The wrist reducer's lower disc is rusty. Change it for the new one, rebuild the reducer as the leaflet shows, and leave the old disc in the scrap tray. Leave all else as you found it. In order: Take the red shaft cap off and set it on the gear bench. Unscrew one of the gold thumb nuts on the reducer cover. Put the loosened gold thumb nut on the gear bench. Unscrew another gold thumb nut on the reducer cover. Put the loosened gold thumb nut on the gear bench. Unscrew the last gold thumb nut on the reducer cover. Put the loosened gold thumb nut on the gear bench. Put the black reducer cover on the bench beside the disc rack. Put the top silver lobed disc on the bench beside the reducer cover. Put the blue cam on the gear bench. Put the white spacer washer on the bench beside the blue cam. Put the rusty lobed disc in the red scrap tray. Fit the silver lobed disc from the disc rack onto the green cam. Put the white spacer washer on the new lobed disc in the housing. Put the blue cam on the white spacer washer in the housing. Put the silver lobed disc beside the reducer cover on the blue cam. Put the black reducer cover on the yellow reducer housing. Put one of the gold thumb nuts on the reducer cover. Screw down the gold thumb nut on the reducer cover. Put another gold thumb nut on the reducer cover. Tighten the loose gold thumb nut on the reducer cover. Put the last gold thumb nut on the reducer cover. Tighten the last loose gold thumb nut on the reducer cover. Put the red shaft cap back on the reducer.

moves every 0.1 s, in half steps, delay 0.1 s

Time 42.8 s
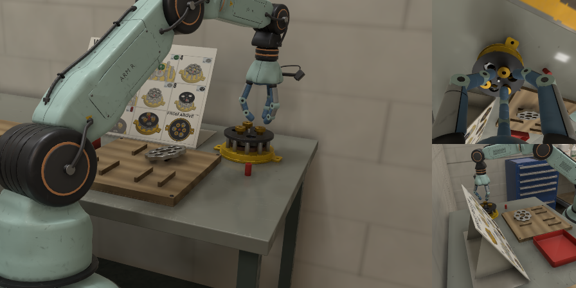C518 R539571542500600500450500413035t500474646i522513646m478513646e484504475

hold
R502514499
R502528499
R500530500
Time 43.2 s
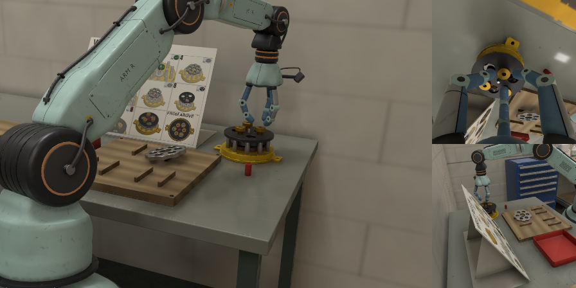C518 R540574542500600500450500413035t500474646i522513646m478513646e484504476

R500524500t500504500i497498500m504498500
R500516500
Ri497498500m504498500
Rt500504500i496498500m504497500
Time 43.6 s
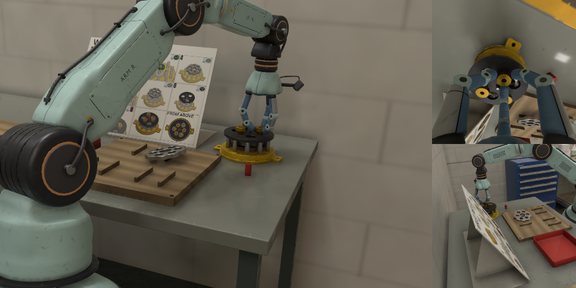C518 R539577542500600500450500413029t500478646i519511646m482511646e484504476

R500500500i497498500
Rt500501500i496498500m499500500
Rt500503499i495497498m506496497
R500500500500492500500t500508496i489494494m512493493
R500500500500452500500i490494494
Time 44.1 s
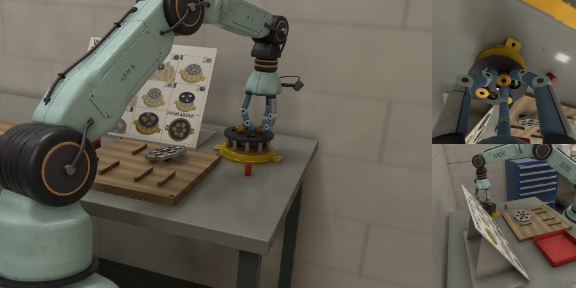C518 R539577542500600500453500412024t500480646i517510646m483510646e484504476

R500500500500408500500m511494495
R500500500500386500500i492494496
R500498500500382500500t500509496i490493495m513494494
R500498500500382500500t500510496i489492494m515493493
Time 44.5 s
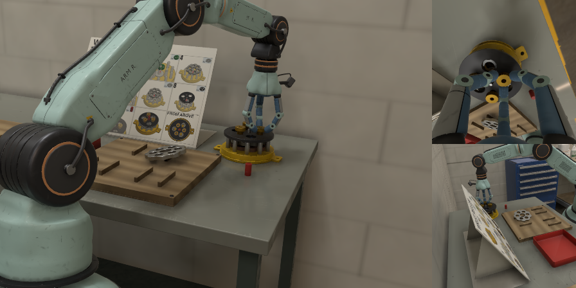C518 R540577542500600500538500408023t500480646i516510646m483509646e484504476

R500498500500382500500t500511495i487491493m516492492
R500498500500380500500
R500500500500382500500
R500500500500384500500
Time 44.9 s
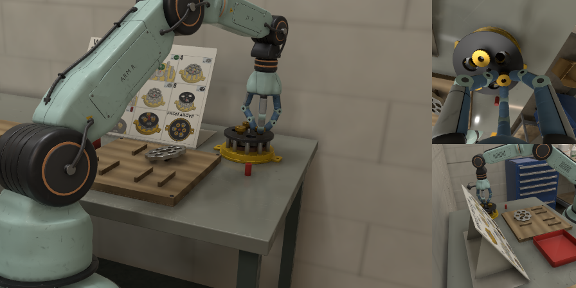C518 R540577542500600500596500472023t500480646i516510646m484510646e484504476

R500498500500384500500
R500498500500382500500
R500498500500380500500
R500498500500382500500
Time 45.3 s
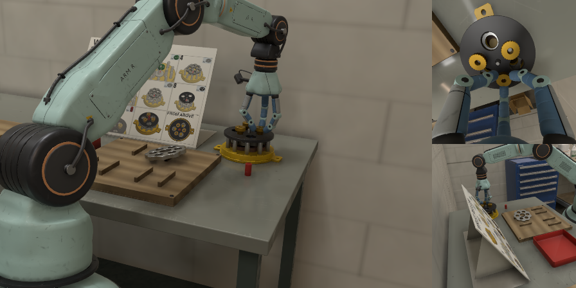C518 R540577542501600501588499547023t500480646i516510646m484510646e484504476

R500498500500382500500
R500498500498382501500
R500498500498380501500
R500500500500384500500
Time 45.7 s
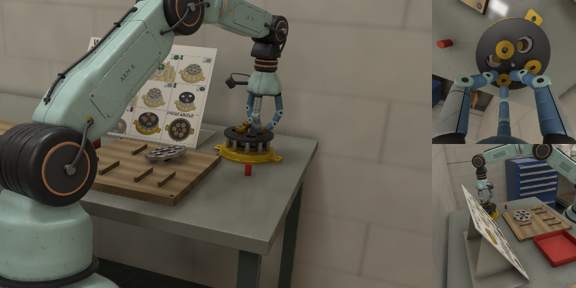C518 R540577542500600500519500598023t500480646i516510646m484510646e484505476

R499498498500382500500
R500498500500380500500
R500500500500382500500
R500498500500382500500
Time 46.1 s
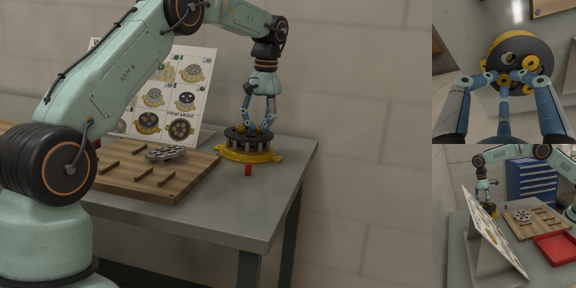C518 R539577542500600501435500576023t500480646i517510646m484510646e484504476

R500498500500384500500
R500500500500380500500
R500498500500382500500t500508497i490493495m511493495
R500498500499382498500t500503499i496498498m504498498
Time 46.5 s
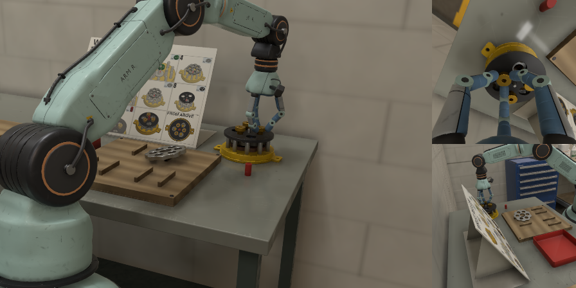C518 R539577542500600500400500497023t500480646i517510646m484510646e484505476

R500498500499392498500t500499500i501501500m499501500
R500498500500430500500t500497500i503501500m498502500
R500498500t500497500i503501500m498502500
R500498500500496500500
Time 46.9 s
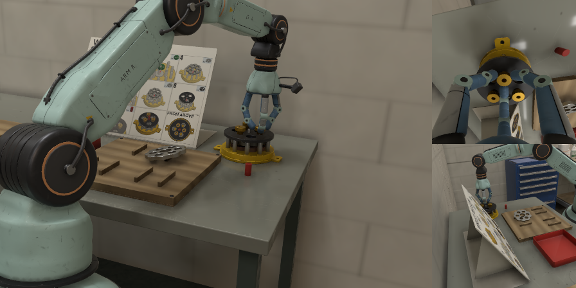C518 R539577542500600500415500448029t500477646i519511646m482511646e484504476

R500500500m498501500
Rt500499500i502501500m497501500
Rt500499500
Rt500498500
R500500500500528500500
R500498500500574500500
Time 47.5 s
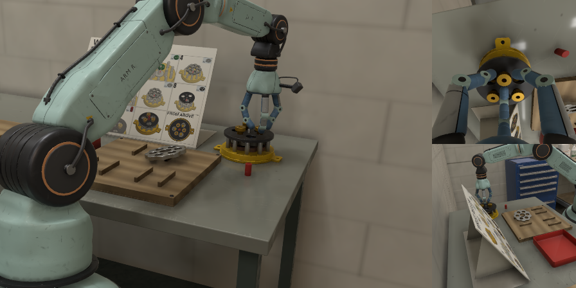C518 R539577542500600500414500450034t500475646i521513646m478513646e484504476

R500498500500606500500
R500500500500614500500
R500500500500618500500
R500500500500618500500
